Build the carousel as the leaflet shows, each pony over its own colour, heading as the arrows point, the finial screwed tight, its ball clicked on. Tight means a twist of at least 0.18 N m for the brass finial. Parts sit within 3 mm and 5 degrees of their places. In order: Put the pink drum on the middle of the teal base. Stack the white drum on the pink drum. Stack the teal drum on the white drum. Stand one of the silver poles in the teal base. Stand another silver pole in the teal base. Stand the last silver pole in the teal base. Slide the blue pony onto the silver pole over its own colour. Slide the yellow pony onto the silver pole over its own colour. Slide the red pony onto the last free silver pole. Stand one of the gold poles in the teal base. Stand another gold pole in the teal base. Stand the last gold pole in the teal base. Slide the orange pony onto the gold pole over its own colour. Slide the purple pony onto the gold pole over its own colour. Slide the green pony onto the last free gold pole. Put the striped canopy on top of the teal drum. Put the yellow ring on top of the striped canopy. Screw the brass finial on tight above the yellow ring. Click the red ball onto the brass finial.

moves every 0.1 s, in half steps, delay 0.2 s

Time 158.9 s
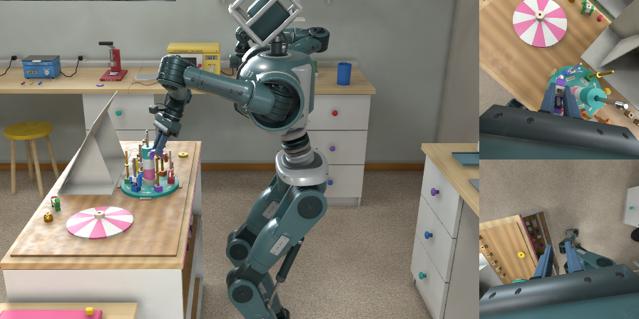C522 R507654831500600500600500503024e582603826 L430679708459588477450499587015e455596654

L500508500
L500516500
L498520500
L498518500
L500524500
L500530500
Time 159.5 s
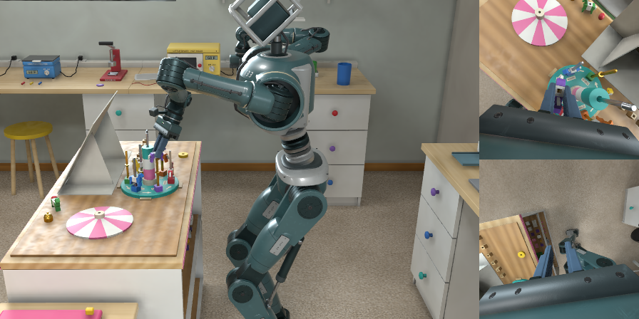C522 R507654831500600500600500503024e582603826 L430682708459588477450499587015e454598655

L498538500502500500500e495518508
L500542498e495520508
L500538498e494524506
L500532498e496520504
L498522500
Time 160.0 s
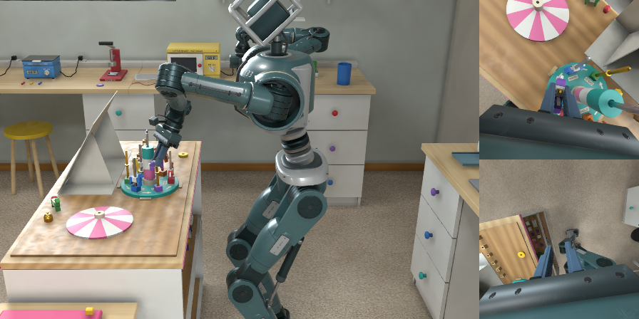C522 R507654831500600500600500503024e582603826 L429691707459588477450499587015e452604657

L498514500502500498500
L500506500
hold
hold
hold
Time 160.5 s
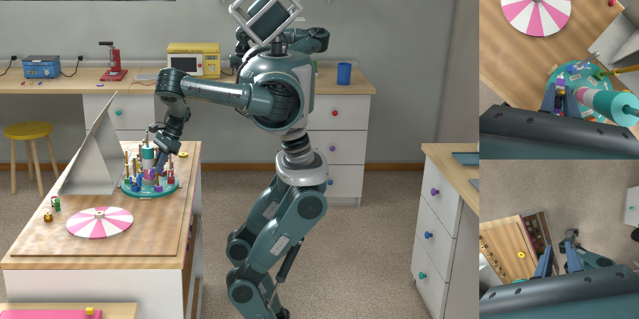C522 R507654831500600500600500503024e582603826 L429695707459589478450498587015e452605657

L500502500498500500515
L500498500
L500482500500500500500
L500464500502500498500
L502446498505500492500
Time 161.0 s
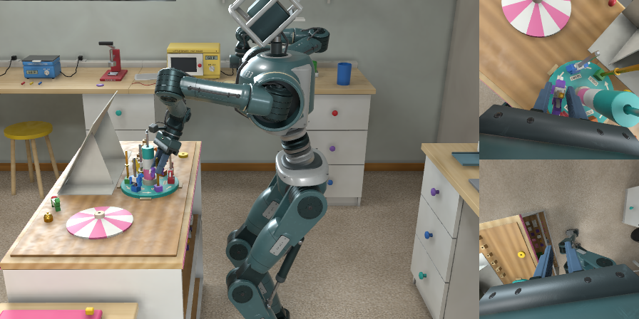C522 R507654831500600500600500503024e582603826 L429693707459588477450499587030e452605657

L504432496509500485500
L511418485511500479500e520452439
L516410473512500475500
L521412455514500475500
L528422440514500475500
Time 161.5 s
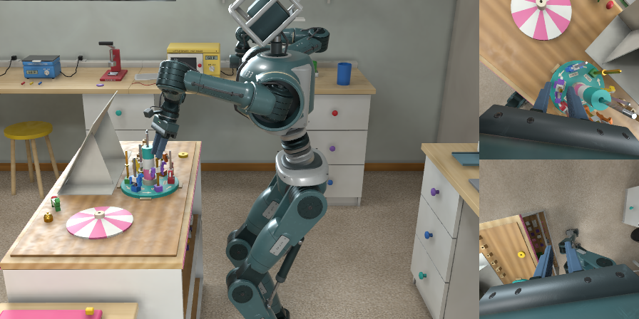C522 R507654831500600500600500503024e582603826 L431675704472595485450499587030e456595644

L533438428514498475500
L535454422512498475500
L532470428511500477500
L526480440509500481500e540506437
L519492459505500488500
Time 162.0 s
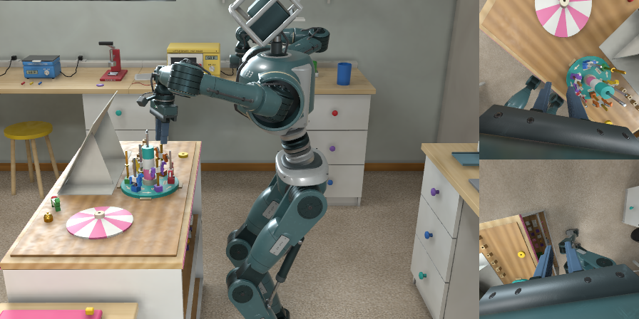C522 R507654831500600500600500503024e582603826 L440659685494600498450499587030e468593618

L512502475503500492500
L505508488
hold
hold
hold
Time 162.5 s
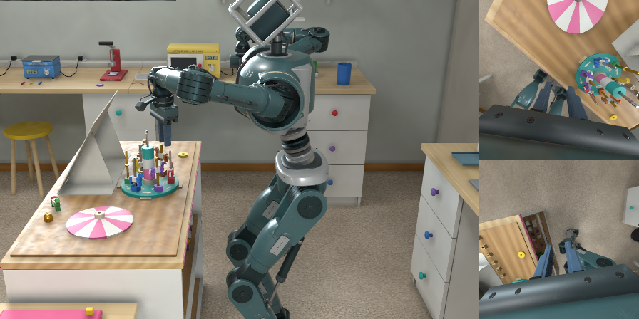C522 R507654831500600500600500503024e582603826 L442659681499600501450499586030e472595612

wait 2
L496502498500502502500
L490504495498506506500
L483506491499510508500
L477508487499512510500
L471512484497516512500
L467512482495520516500
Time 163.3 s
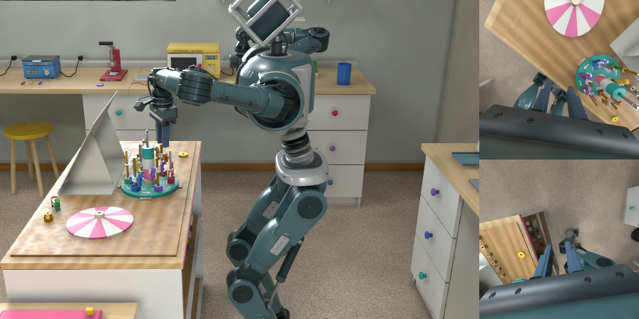C522 R507654831500600500600500503024e582603826 L440660679495600500454498589030e473596611

L463512478493522518500
L458514475493526520500
L452514471489530523500
L450512469488534525500
L448510467484536527500
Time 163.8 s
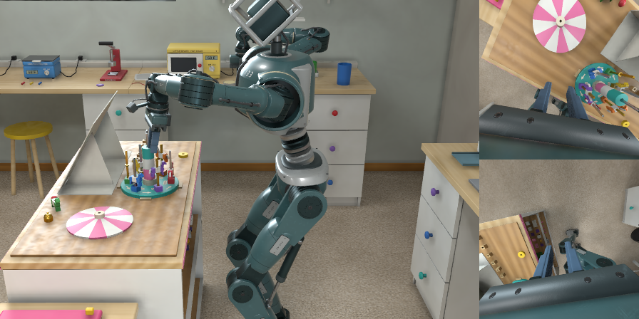C522 R507654831500600500600500503024e582603826 L430664674479598497473497596030e474598608

L448510465482540529500
L446508465478544529500
L446504463472546530500
L447502461468548530500
L450500463464552530500
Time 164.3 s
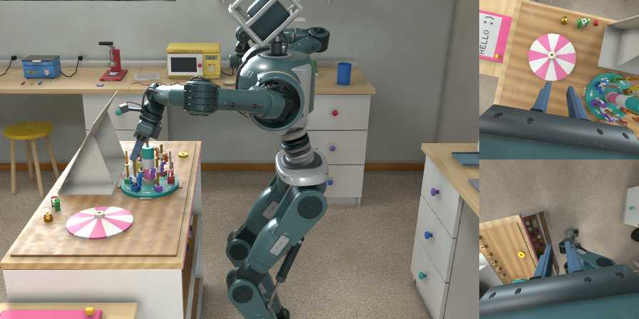C522 R507654831500600500600500503024e582603826 L416666665454588493508512599030e477601604

L452498465458554531500
L456494467452556531500e519520479
L462492470448558531500e521526479
L468492472442558532500e523520479
L473490478438558530500e521520483
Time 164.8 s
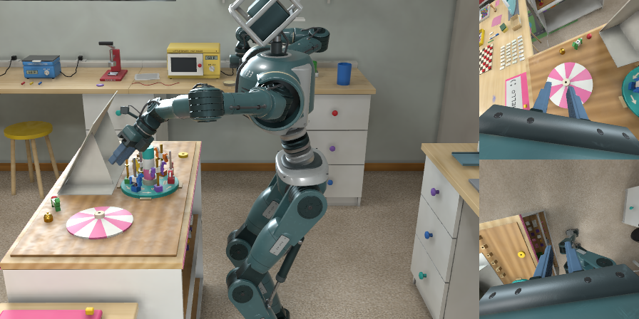C522 R507654831500600500600500503024e582603826 L404665656428569492543553573030e482606599

L479488485434558530500e525520478
L487490491430558530500e527522478
L496492496426558533500e529520478
L502492502426558533500e533520478
L508490505426558533500e539520476
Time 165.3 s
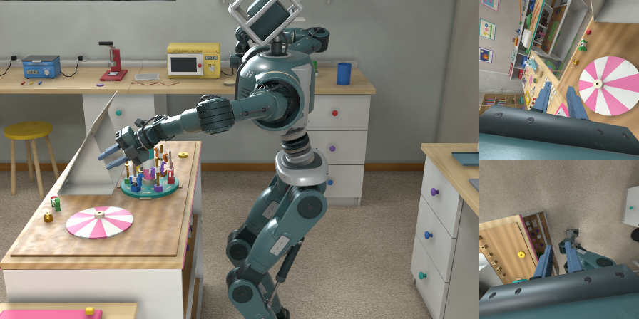C522 R507654831500600500600500503024e582603826 L398663651410544501544590503030e488611594

L514490507430558534500e546520473
L520488505436558534500e558524470
L526492494444554530500e568528470
L529492478455548523500
L530496462465540512500
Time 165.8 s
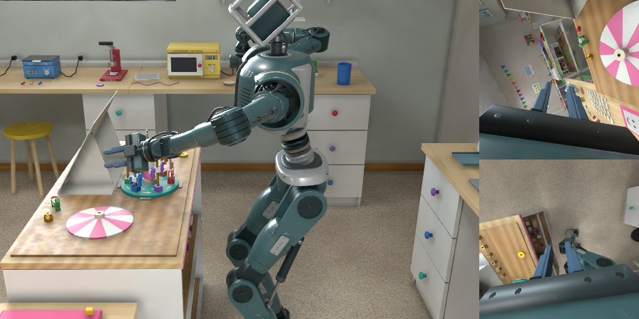C522 R507654831500600500600500503024e582603826 L402660652407524528500576435030e502617587

L533502446470532502500
L536508434474526496500
L543516423475520490500
L550524411475516484500
L558528402475510478500
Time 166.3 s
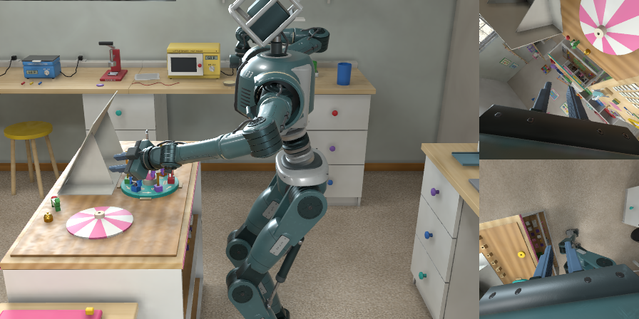C522 R507654831500600500600500503024e582603826 L410661639418531547474553419030e522621582

Re502500500 L567532394472506474500e570504502
L575536387472502472500
L585536384474500468500
L593532382476496465500
L601528383476492463500e559500512
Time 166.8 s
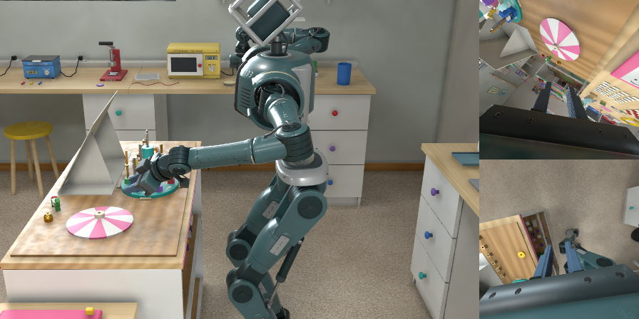C522 R507654831500600500600500503024e582603826 L427669612430559541478537410030e541622583

L607524387478490461500e555504515
L613520393480486461500e555502517
L618514400482484463500e553498519
L621508410486484463500e545496517
L617502418488482465500e541496517
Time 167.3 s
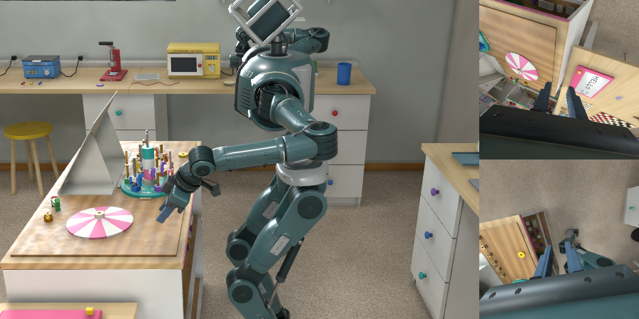C522 R507654831500600500600500503024e582603826 L455676582451585521497522403030e556623587

L614498429490482465500e535494516
L610494441490482469500e535494518
L603490451492482470500e531492516
L596488460494482472500e525496514
L584488467496484476500e521500513
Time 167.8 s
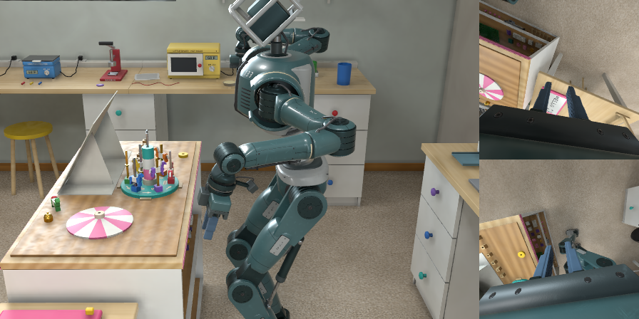C522 R507654831500600500600500503024e582603826 L489676561479598505520509402030e567621592

L572488473497486480500e521498513
L563488480497488484500e515494509
L551490487497490486500e515492509
L538492492499494488500e510496507
L526494494499496492500e502500502
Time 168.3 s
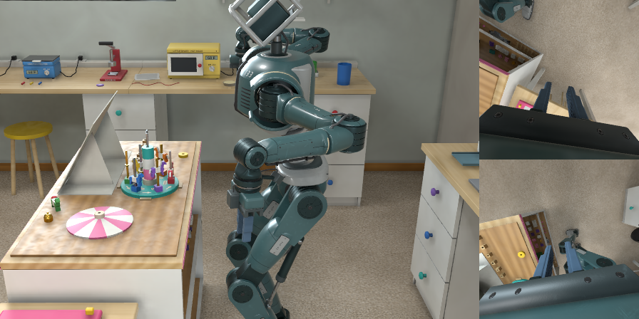C522 R507654831500600500600500503024e582603826 L506673555495600501532502405030e572620596

L514496495
hold
hold
hold
B500501499
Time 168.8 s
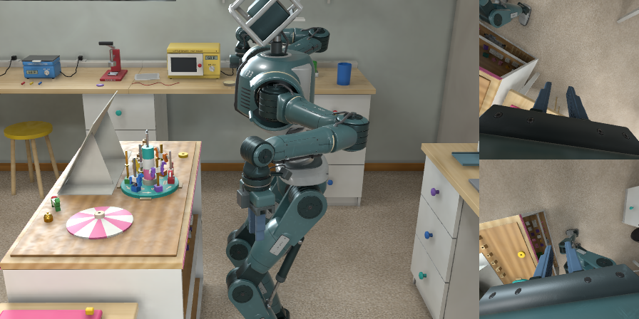C522 R507654831500600500600500503024e582603826 L511672554500600500535500406030e573620596

B499501495
B498502487
B497504478
B496506470
L500502500 B495507463
B494508456
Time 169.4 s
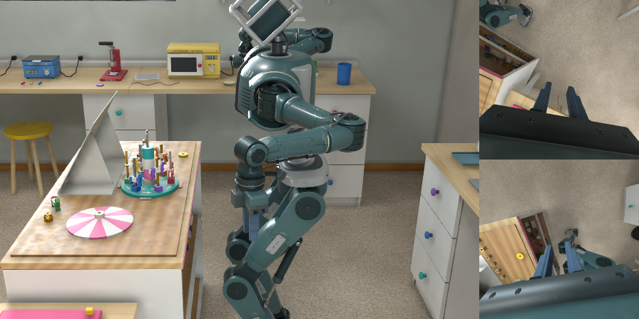C522 R513654831500600500600500498024e590603822 L505672554500600500531500405030e567620593

B493510449
B492511443
B492512437
B491513431
B490515427
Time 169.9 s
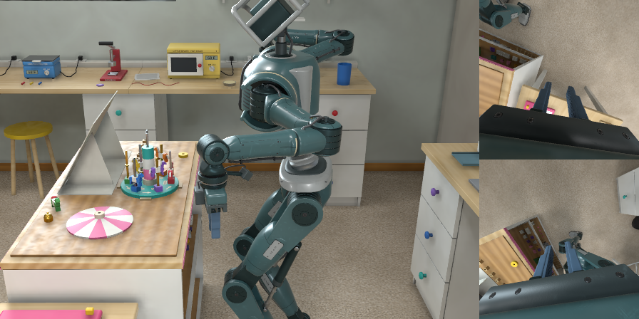C522 R537654829500600500598500481024e612603805 L480672558500600500513500401030e547620585

B490515423
B490516419
B489516416
B489517415
B489517414
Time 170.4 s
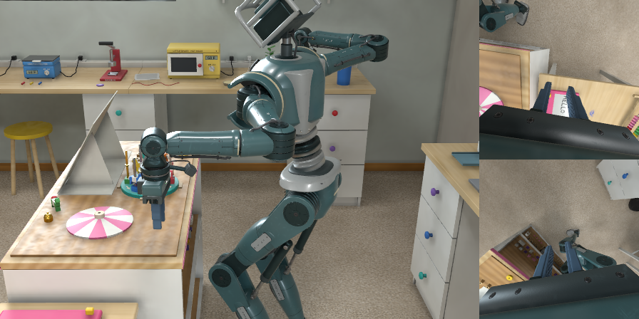C522 R573654818500600500589500454024e639603773 L443672573500600500485500401030e514620580

B489517413
B489517413
B489517415
B489516417
B489515419
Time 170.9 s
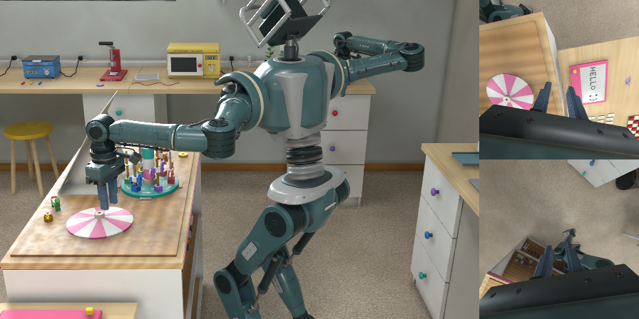C522 R607654793500600500570500429024e656603730 L408672601500600500455500411030e478620586

B490515422
B491514427
B491513432
B491512437
B492511442
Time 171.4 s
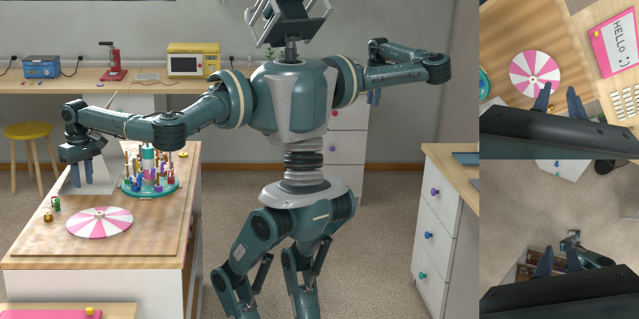C522 R631654763500600500548500412024e660603690 L386672634500600500432500427030e449620600

B493510449
B494509456
B495507463
B496505470
B497504478
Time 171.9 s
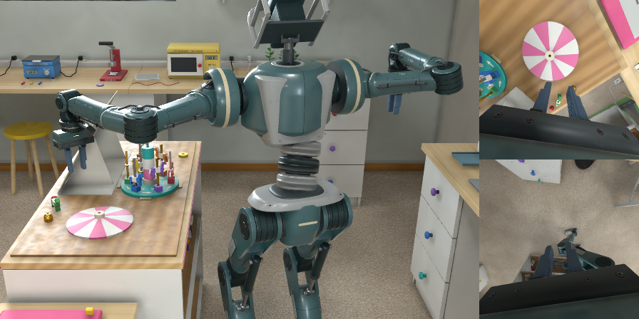C522 R642654740500600500530500405024e657603664 L376672660500600500419500441030e433620613

B498503487
hold
hold
hold
hold
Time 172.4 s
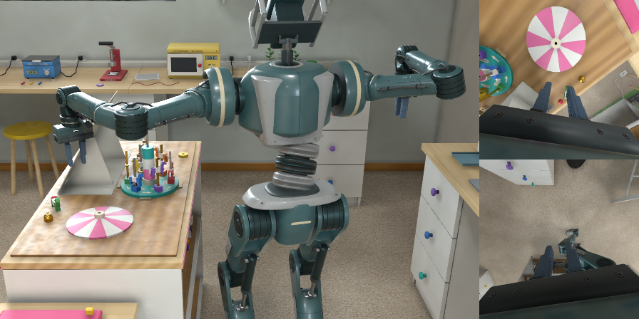C522 R644654732500600500525500403024e655603657 L374672668500600500416500446030e429620616

hold
E507500
E528497
E560493
E594488
E623485
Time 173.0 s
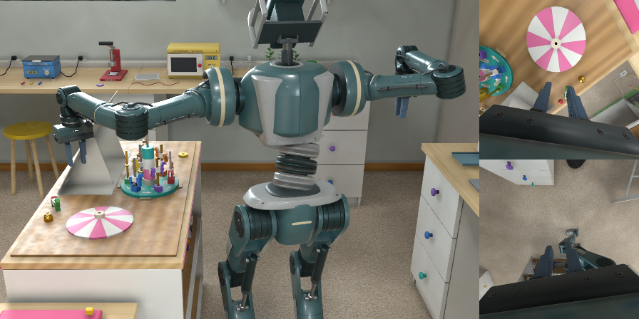C522 R644654732500600500525500403024e655603657 L375672668500600501416500446030e429620616

E642482
E647482
E639483
E618485
E587489
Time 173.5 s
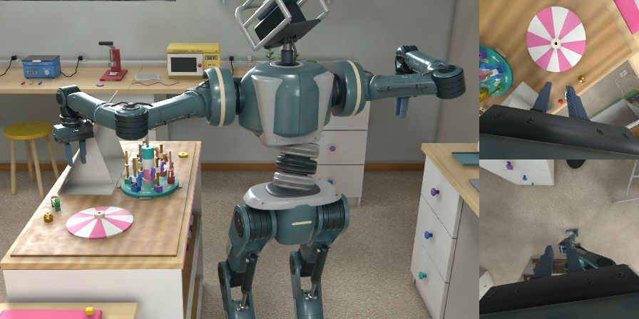C522 R644654732500600500525500403024e655603657 L375672668500600501416500446030e429620616

hold
hold
hold
hold
hold
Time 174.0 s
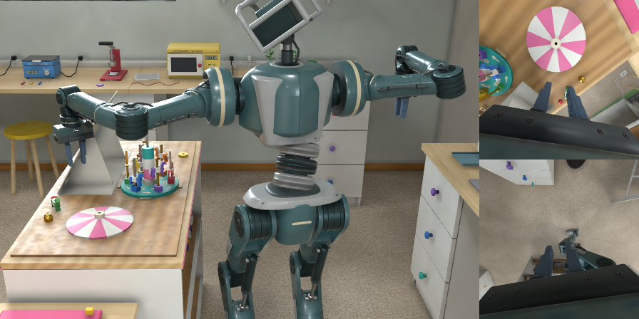C522 R644654732500600500525500403024e655603657 L375672668500600501416500446030e429620616

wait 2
L489502506
L477508512
L458526520500498500500
L444544527501498502504
L435558532501498502500
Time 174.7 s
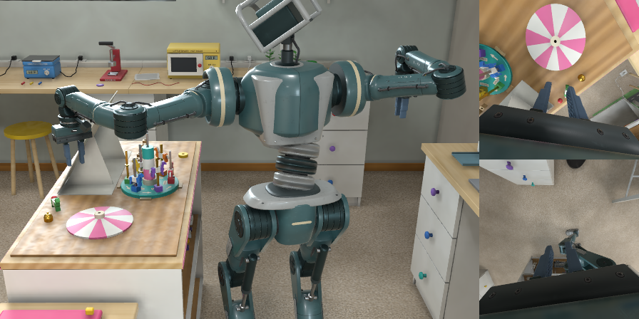C522 R644654732500600500525500403024e655603657 L371673669500600501416501446030e426620620

L434566535
L437570531501498502500e456512563
L442570528501498502500e462512563
L454564521501498502500e471508554
L468556517501498502500
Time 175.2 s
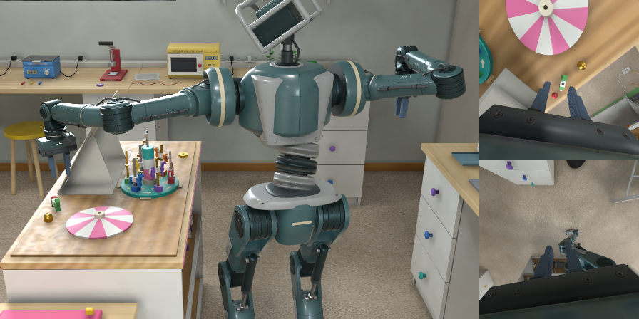C522 R644654732500600500525500403024e655604657 L354691678500600501417501444034e414623635

L482542508
L491528503
L498514501
L500506500
hold
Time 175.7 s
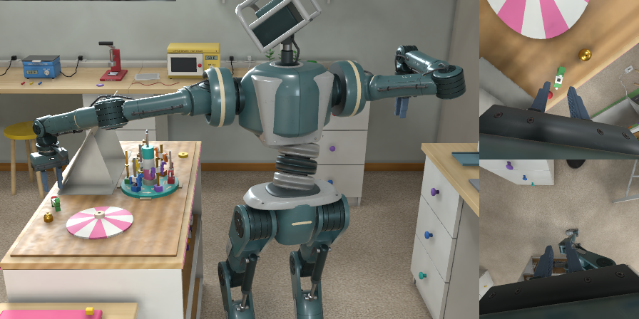C522 R644654732500600500525500403024e655603657 L349701680500600501418500443034e410623643

hold
hold
L502518499
L502538499501500502500
L500550500
L500548500
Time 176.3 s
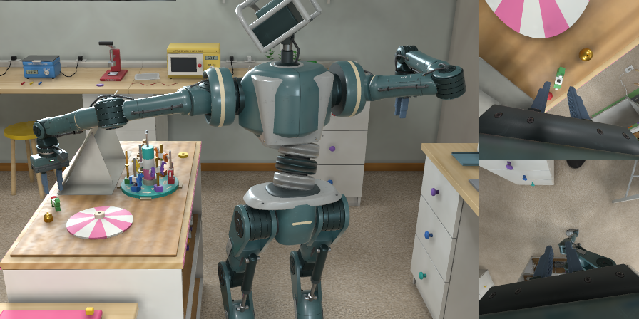C522 R644654732500600500525500403024e655603657 L349704680499600501418500443034e410623644

L500538500
L500524500
L500512500
hold
hold
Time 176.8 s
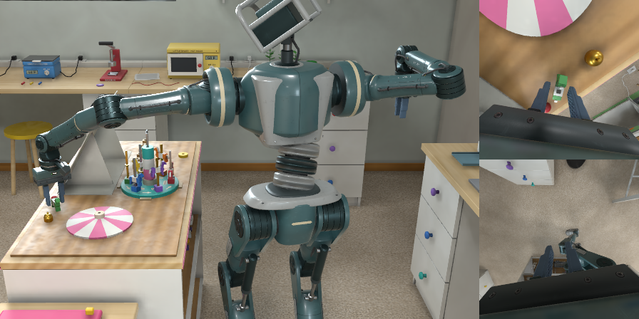C522 R644654732500600500525500403024e655603657 L349713681499600501418500443034e408623649

L500500500500498500473
hold
hold
hold
hold
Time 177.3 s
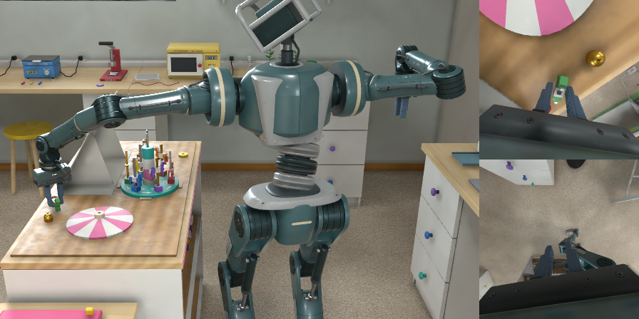C522 R644654732500600500525500403024e655603657 L349714681499600501418500442016e408623649

hold
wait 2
L500482500502502499500
L503462501502506499500
L507434502500510500500
L514414504500514500500
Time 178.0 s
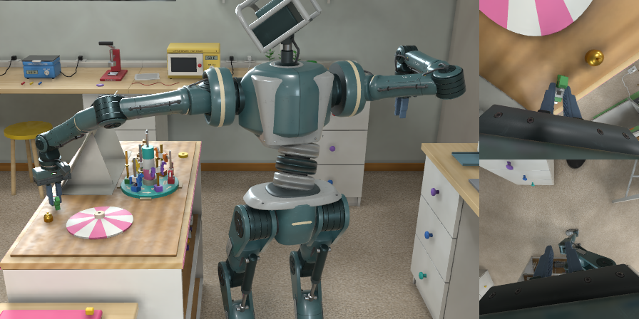C522 R644654732500600500525500403024e655603657 L349708681499600502417500445015e409623646

L528402508500516500500
L544402511500518500500
L561410518497520499500
L575420524499520498500e526496458
L586434531499520498500e523500463
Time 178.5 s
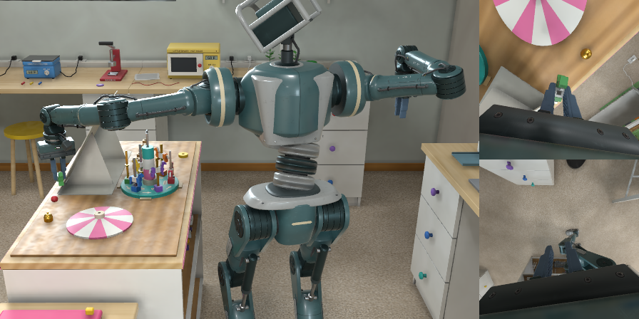C522 R644654732501600500525500403024e655603657 L360684683498600502409499459015e415620633

L592448537499520498500e520500470
L594460549499520498500e510498484
L592468560499518498500e498500501
L585472571499520498500
L578474582501520497500
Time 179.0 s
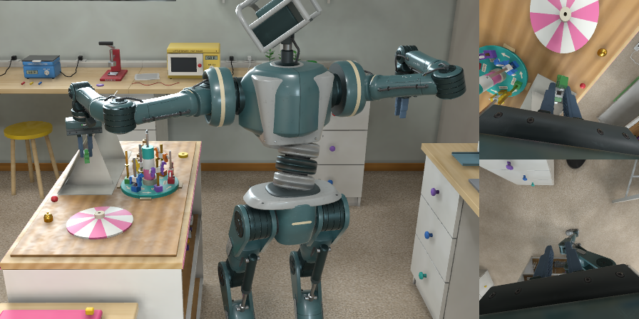C522 R644654732500600500525500403024e655603657 L381672693498600502404498473015e419620627

L569478589501520497500
L560486594499520498500
L550502595499518498500
L542520589500518500500
L530542564500516500500
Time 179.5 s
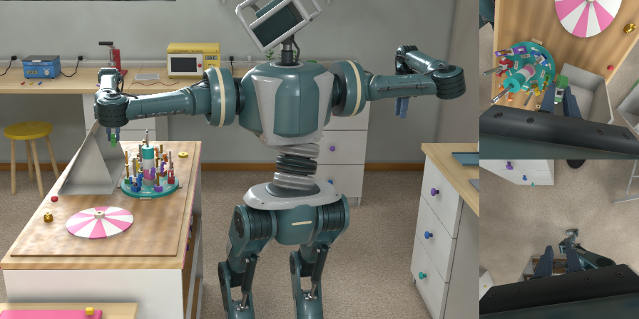C522 R644654732500600500525500403024e655603657 L398668716499600502400499491015e411619642

L516552537502512499500
L504546513502506499500
L501532502
L500516500
hold
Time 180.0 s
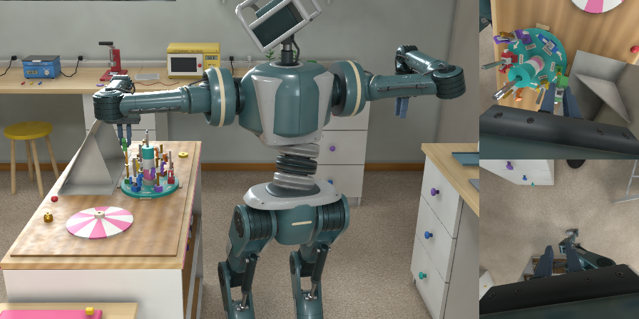C522 R644654732500600500525500403024e655603657 L402678726499600502400499500015e407619650

hold
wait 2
L500510500
L499518498
L499520498
L500518500
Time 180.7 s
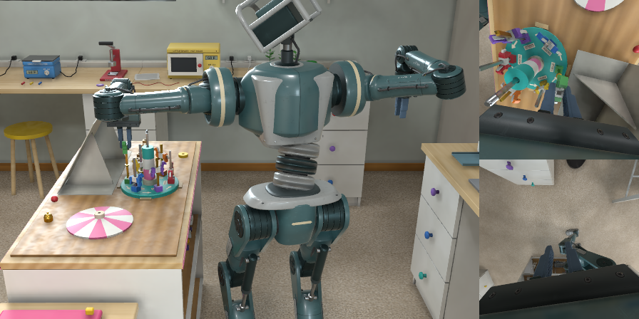C522 R644654732500600500525500403024e655603657 L402681726499600502400499499015e407619650

L500524500
L501530502498500501500
L501538502
L501542502
L500538500498500501500
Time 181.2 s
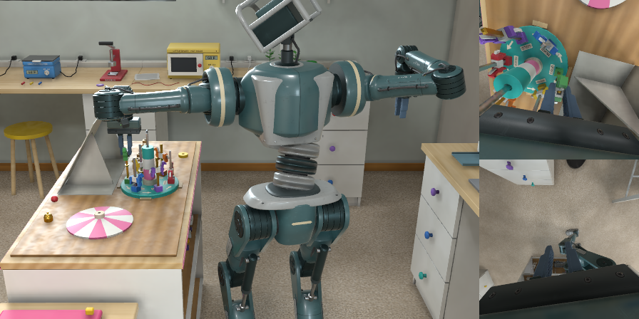C522 R644654732500600500525500403024e655603657 L402688726499600501400499499015e407619652

L500532500
L499522503
L500514500
L500506500
hold
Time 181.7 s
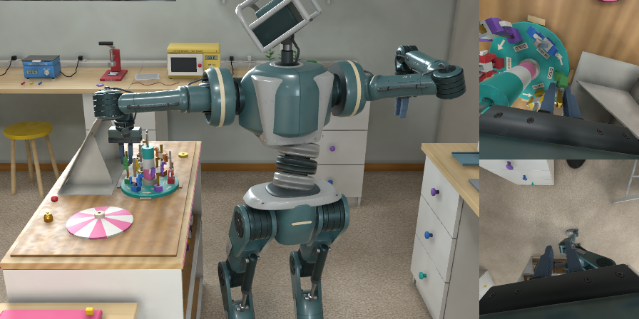C522 R644654732500600500525500403024e655603657 L402695726498600500400498499015e406620654

hold
L500502500499500498515
L500496500
L500480500
L499458498
L503436489
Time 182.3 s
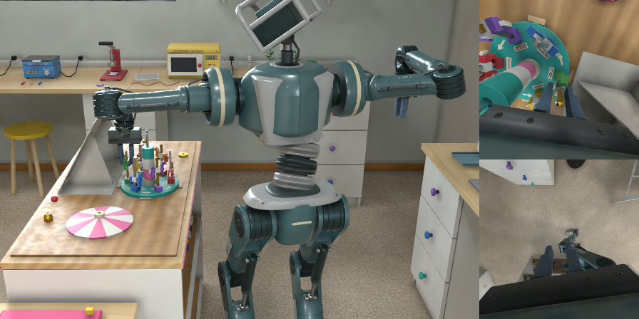C522 R644654732500600500525500403024e655603657 L402695726499600500400499499030e406620654

L507422477500498500500e511500463
L515432451500496500500e520500439
L523458423500496500500e531500420
L525490403500496500500e546496403
L522516394500496500520e558494401
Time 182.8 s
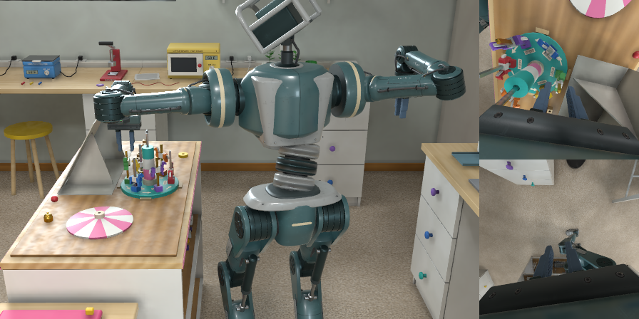C522 R644654732500600500525500403024e655604657 L404679719499600501400499498030e411619641

L513534393499496498500e564492407
L505540393499494498500e569492416
L493544397e570490424
L483546398500496500500e570490433
L471546400500496500500e560492451
